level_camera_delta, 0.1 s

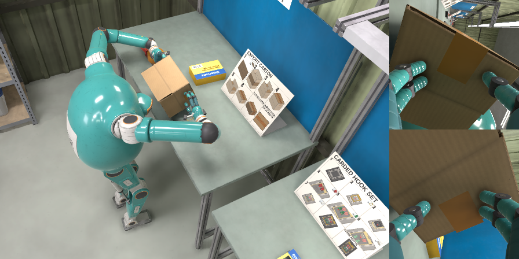R 42 1405 1326, -46 0 89, 5 -100 3, 66, tips 0 -41 145, 12 42 146, -12 42 146. L -86 1405 1574, 46 1 -89, 6 -100 2, 75, tips 0 47 145, 12 -45 147, -12 -45 146. Base. Camera 1571, 5 78 62, 100 -6 0

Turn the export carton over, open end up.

R498527504483504531505t500497500i500502500m500502500 L502527495484496531484t500497500i500507500m500499500 B500500500
